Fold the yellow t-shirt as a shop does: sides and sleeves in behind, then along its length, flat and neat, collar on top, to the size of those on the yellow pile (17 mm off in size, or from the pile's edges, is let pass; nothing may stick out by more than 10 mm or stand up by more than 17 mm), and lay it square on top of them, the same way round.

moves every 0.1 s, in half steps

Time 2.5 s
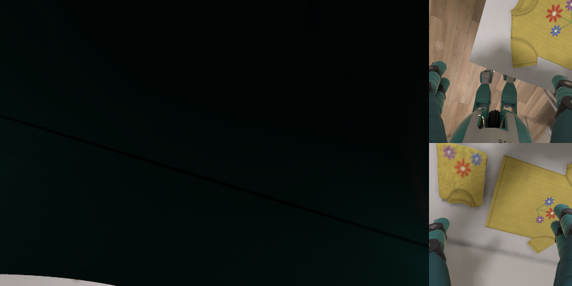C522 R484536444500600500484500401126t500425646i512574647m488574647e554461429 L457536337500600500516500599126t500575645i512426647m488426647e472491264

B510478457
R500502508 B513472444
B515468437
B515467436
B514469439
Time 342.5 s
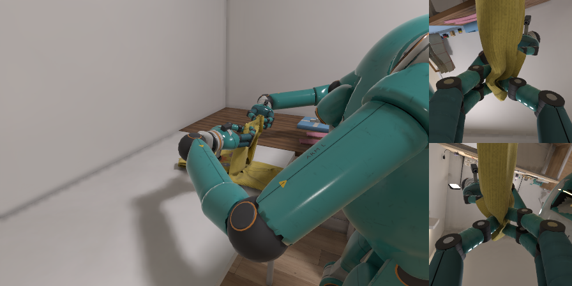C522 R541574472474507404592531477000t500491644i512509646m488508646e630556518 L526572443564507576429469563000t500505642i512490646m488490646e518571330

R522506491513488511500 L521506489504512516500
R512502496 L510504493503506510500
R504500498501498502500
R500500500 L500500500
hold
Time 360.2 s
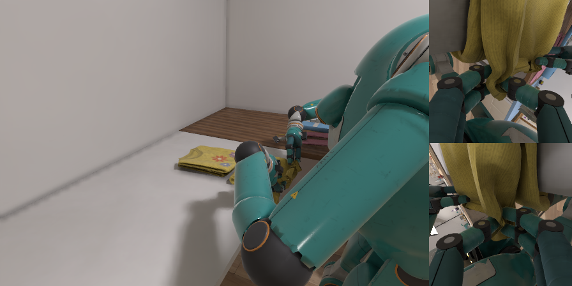C522 R569607459473554420544580540000t500491645i512508646m488507646e656557515 L552607428549562561514426565000t500504642i512491647m488491646e523572318

R508502511516496501500 L506504499501502506500
R507502510513498500500 L504502500499502507500
hold
R501500502503500501500 L500500500501500502500
hold
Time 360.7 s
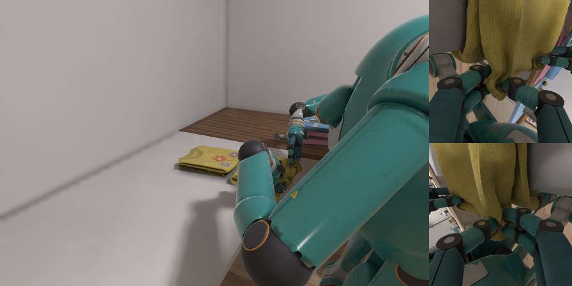C522 R570608460474560424543577547000t500491645i512508646m488507646e657553517 L553608428548564560517426565000t500504642i512491647m488491646e523572318

hold
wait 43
R500500500501500502500
R502504499505500506500
R503510501511498512500
R504510500515498515500e514488502
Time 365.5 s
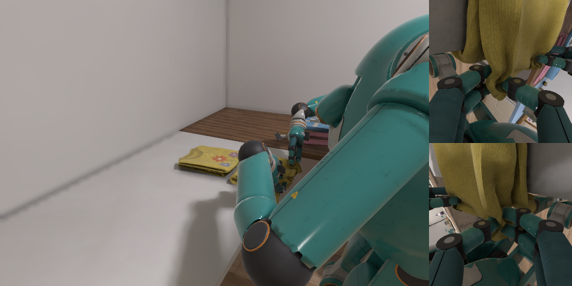C522 R570609460471562427538577551000t500491645i512508646m488507646e658553517 L553608428547564561517426565000t500504642i512491647m488491646e523572318

R504508500515500515500e514486502
R503506501511500512500
R504504500509500509500
R503500501508500507500t500506497i500495498m500496498
R502498499505500504500t500499500i500501500m500503500
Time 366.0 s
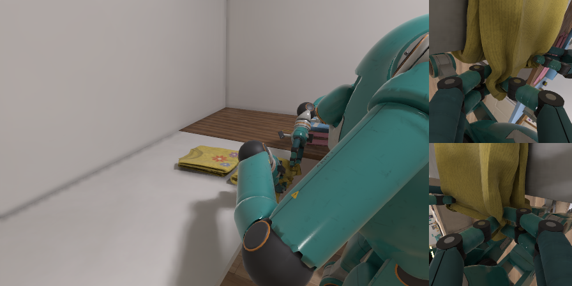C522 R571610460465566434531575558000t500491645i512508646m488507646e661550517 L553608428547564561517426565000t500504642i512491647m488491646e523572318

R500496500504500503500t500494501i500506501m500508501
R503496501504500503500t500494501i500505500m500507501
R504492503505500504500t500487501i500512500m500512501
R506492503505500504500t500495500i500504500m500504500
R507494505505500506500t500490500i500510500m500510500
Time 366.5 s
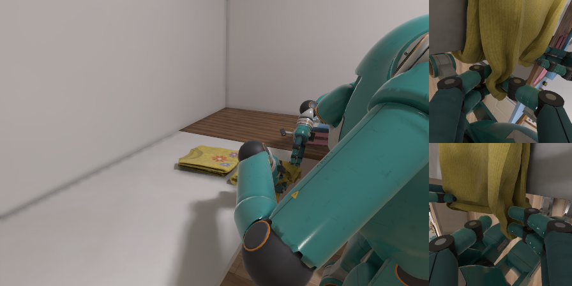C522 R572609461463567436529574561020t500480646i512518647m488517647e663548517 L553608428547564561517426565000t500504642i512491647m488491646e523572318

R508496507506500508500t500498500i500503500m500503500
R508498511506500508500t500490500i500511500m500511500
R513500516506500508500t500497500i500503500m500503500
R512502514507500510500t500490500i500510500m500511500
R512502510507500510500t500498500i500503500m500503500
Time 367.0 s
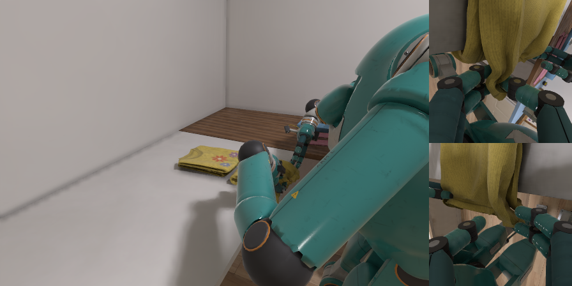C522 R575608464457568441522572566039t500471646i512527647m488527647e668544517 L553608428547564561517426565000t500504642i512491647m488491646e523572318

R508506507507500510500t500491500i500510500m500510500
R505508502507500510500t500498500i500503500m500503500
R504512498505502509500t500492500i500508500m500508500
R504514498505502509500t500497500i500503500m500503500
R504518498506500508500t500493500i500507500m500507500
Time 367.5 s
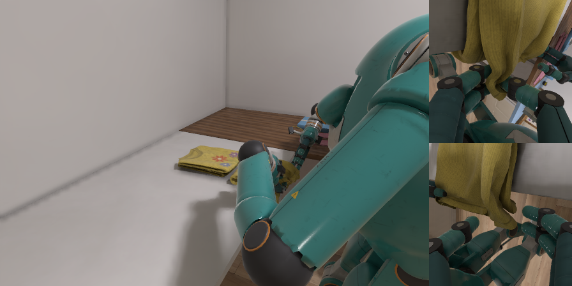C522 R576611465451568445517569570054t500464646i512535647m488535647e672544515 L553608428547564561517426565000t500504642i512491647m488491646e523572318

R504520498506500508500t500497500i500503500m500503500
R504522498505500506500t500495500i500505500m500505500
R504522500503500505500
R501514502502500504500
hold
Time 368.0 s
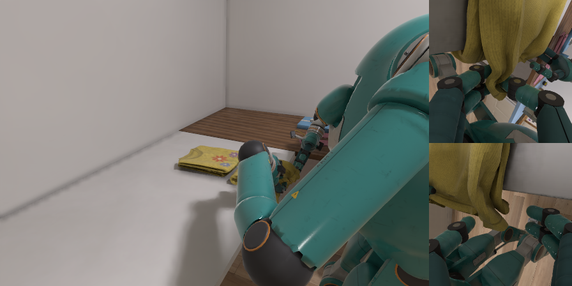C522 R577616465448567447513567573064t500459646i512540647m488540647e673547513 L553608428547564561517426565000t500504642i512491647m488491646e523572318

R500500500
hold
R500498500t500501500i500499500m500499500
R498488501500502496500t500504499i500497499m500497499
R497478504502502490500t500502500i500497500m500498500
R498474505502502487500t500504500i500496500m500496500
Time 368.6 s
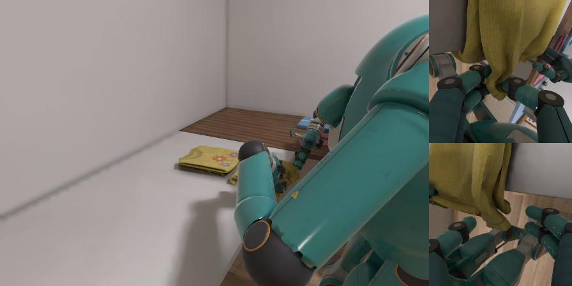C522 R577614465449569448516567573061t500461646i512539646m488539646e672545515 L553608428547564561517426565000t500504642i512491647m488491646e523572318

R498474505500502487500t500501500i500498500m500498500
R497476504500502487500t500504500i500498500m500497500
R494480505500500487500t500501500i500499500m500499500
R490484507502500486500t500504500i500497500m500497500
R488488506502502487500t500501500i500499500m500499500
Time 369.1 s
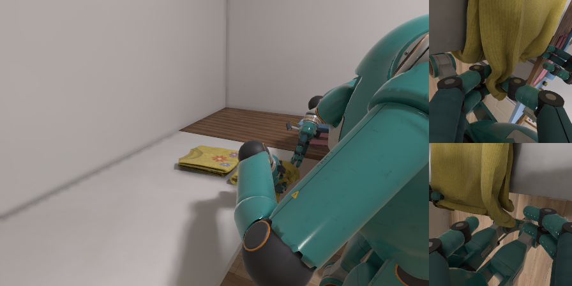C522 R575608467458576449526563573055t500464646i512536646m488536647e668541518 L553608428547564561517426565000t500504642i512491647m488491646e523572318

R481492507501502488500t500504499i500497500m500497500
R475492508500500487500t500501500i500499500m500499500
R472492510500500487500m500499500
R470494511501500488500
R470498511499500489500i500498500m500498500
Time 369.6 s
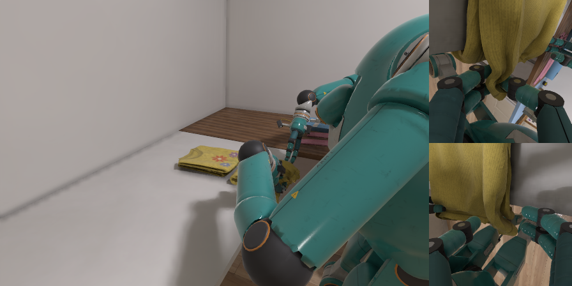C522 R569606469467580450534559573051t500466646i512534647m488534647e658544520 L553608428547564561517426565000t500504642i512491647m488491646e523572318

R468500508500500491500i500499500m500499500
R465502507501500493500t500504500i500497500m500497500
R463504503499500494500t500502500
R468506499499500494500t500504500i500497500m500497500
R473504492t500499500i500499500m500499500
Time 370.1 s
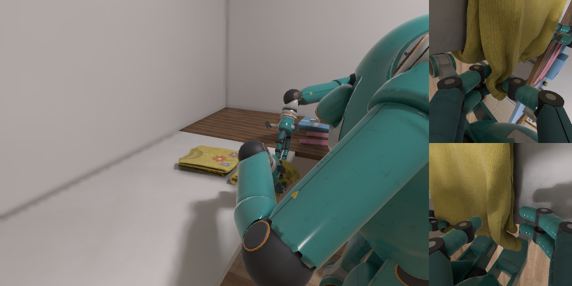C522 R560607470473582449538558573046t500468646i512531647m488531647e647549521 L553608428547564560517426565000t500504642i512491647m488491646e523572318

R478500480t500499500
R483500471t500499500
R482500466
R482500465
R485500463
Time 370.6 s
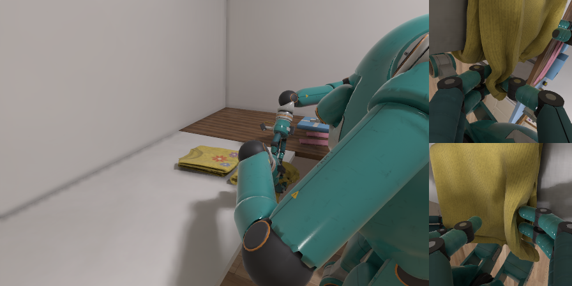C522 R555607463473582449538557573046t500468646i512531647m488531647e640554519 L553608428547564561517426565000t500504642i512491647m488491646e523572318

R490498460 Li500518491
R500498466
R509500475
R523500479498500501500
R530500480497500504500
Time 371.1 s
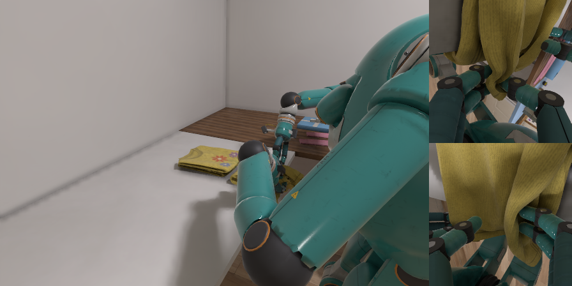C522 R556607455473582449538558573046t500468646i512531647m488531647e639557518 L553608428547564561517426565000t500504642i512491647m488491646e523572318

R532500483499500507500
R531502486500500509500
R528502488501500511500
R526504489503500514500
R527506491503500514500
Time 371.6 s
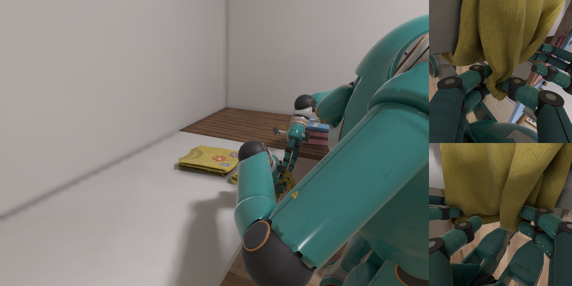C522 R563607451467580450533560573046t500468646i512531647m488531647e649556517 L553608428547564561517426565000t500504642i512491647m488491646e523572318

R528508490503500514500
R528508490502500512500
R527508491501498511500
R528510492500498509500
R529512491497500508500t500499500m500501500
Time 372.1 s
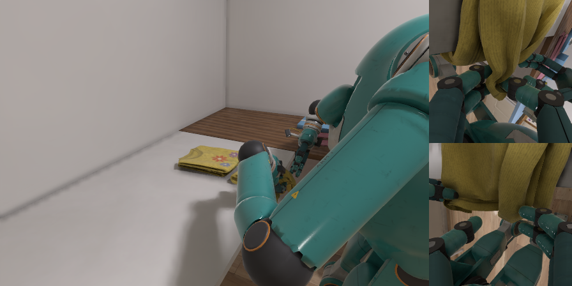C522 R571609448457576451525562574046t500468646i512531647m488531647e660555515 L553608428547564561517426565000t500504642i512491647m488491646e523572318

R530514493
R532516492496498502500i500501500
R529514496496498502500
R523512501496500502500t500499500i500502500m500501500
R518508509496500502500
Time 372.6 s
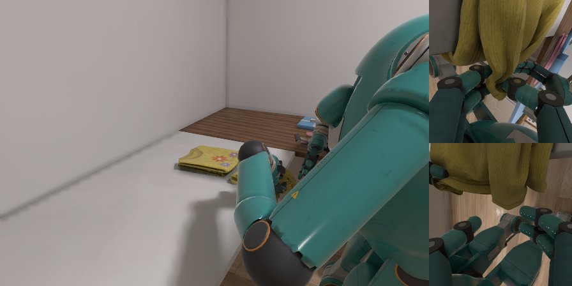C522 R578613447455573449523565573047t500467646i512531647m488531647e668552513 L553608428547564561517426565000t500504642i512491647m488491646e523572318

R513508516496498502500t500498500m500502500
R512508523496498502500t500499500i500501500
R514506527t500498500i500502500m500502500
R517502529498500501500t500499500e502452517
R516502530496500502500i500501500e501454515
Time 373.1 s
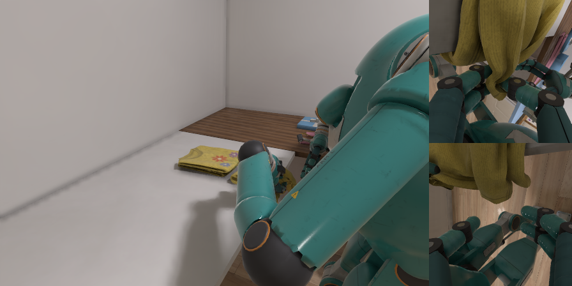C522 R583614453454571446521567571051t500465646i512534647m488534647e670543516 L553608428548564561517426565000t500504642i512491647m488491646e523572318

R508500520e500472509
hold
hold
hold
hold
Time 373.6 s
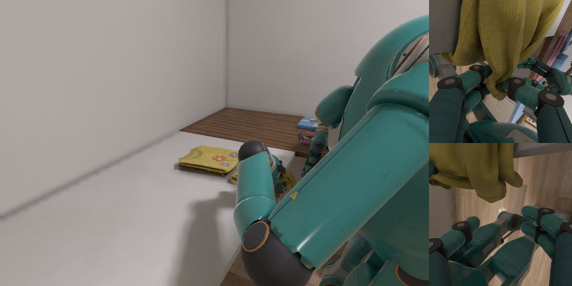C522 R584614455454570445520568570051t500465646i512534647m488534647e670539518 L553607428547564561517426565000t500504642i512491647m488491646e523572318

R495502494501500497500t500498500i500502500m500502500
R488502486503500496500t500497500i500503500m500503500
R485502483504500495500t500497500m500503500
R485502485504502495500t500496500i500504500m500504500
R485502483506502495500
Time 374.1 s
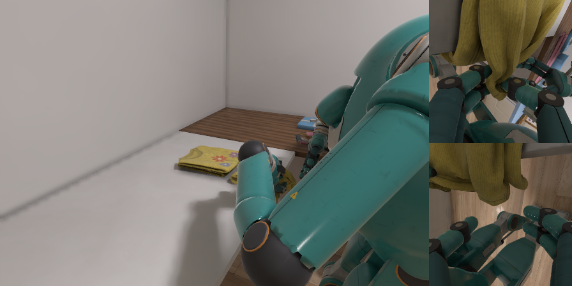C522 R581615452456573447523566572057t500462646i512537647m488537647e668546516 L553608428547564561517426565000t500504642i512491647m488491646e523572318

R485502483506502495500t500497500i500503500m500503500
R482504482506502495500
R482504482508502494500t500498500i500502500m500502500
R482504482509502491500
R481506485510502493500i500502500m500502500
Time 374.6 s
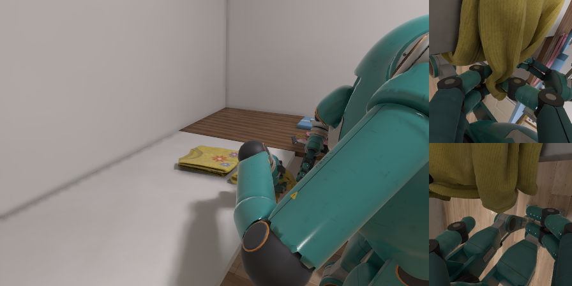C522 R577616448459578453528560575063t500459646i512539646m488539647e663556513 L553608428547564561517426565000t500504642i512491647m488491646e523572318

R479508486510502493500t500499500
R479508486510502493500i500501500m500501500
R483508489511502492500
R485508492513502491500t500504500i500496500m500496500
R486508494516502492500t500505500
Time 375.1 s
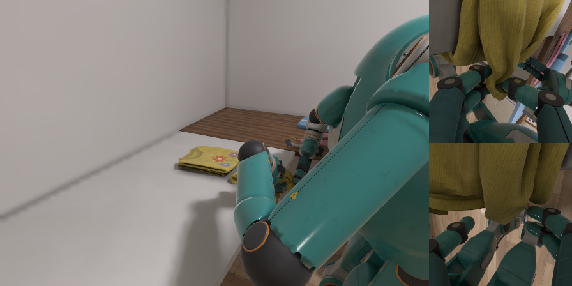C522 R571618445465586462534549580065t500459646i512540646m488540647e653566510 L553608428547564561517426565000t500504642i512491647m488491646e523572318

R487508496516502492500t500503500i500497500m500497500
R489508497515502490500t500505500i500495500m500495500
R490508498515502490500t500504500i500495500m500495500
Rt500506499
Rt500515497i500489498m500489498
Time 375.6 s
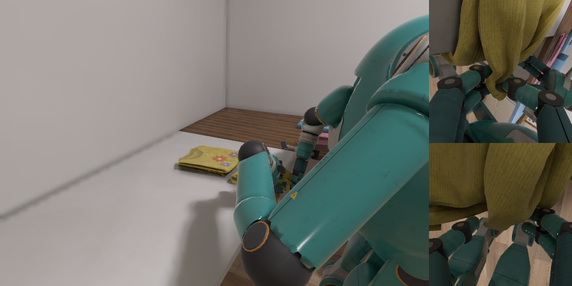C522 R569620445471592474538536585051t500466645i512534647m488534647e643572507 L553608428547564561517426565000t500504642i512491647m488491646e523572318

Rt500521495i500484497m500484497
R500500500t500514497i500488498m500488498
Rt500506499
Rt500500502i500497501m500497501
Rt500499502i500499501m500499501
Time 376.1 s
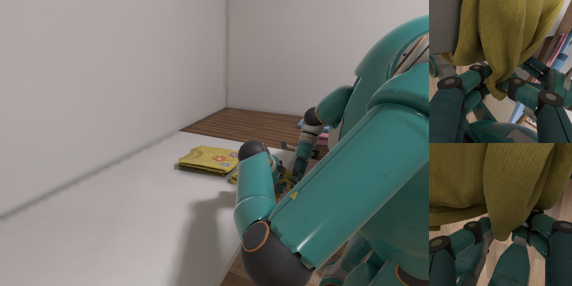C522 R569620445471592474538536585021t500483642i512520644m488520644e643572507 L553608428547564561517426565000t500504642i512491647m488491646e523572318

Rt500498502i500500501m500500501
Rt500499501i500500501m500500501
hold
hold
R500496500494506501500t500499500
R499490503487512505500t500498501i500501500m500501500
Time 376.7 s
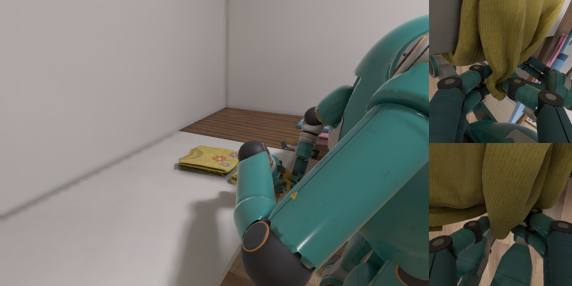C522 R569620445470591472541539583022t500481644i512520646m488520646e644572507 L553608428547564561517426565000t500504642i512491647m488491646e523572318

R499488503484512508500t500491502i500507501m500508501
R500490500486512507500t500494501i500505500m500505500
R498492501489512506500t500486500i500513500m500513500
R496494502493512504500t500497500i500503500m500503500
R495498503496514502500t500490500i500510500m500509500
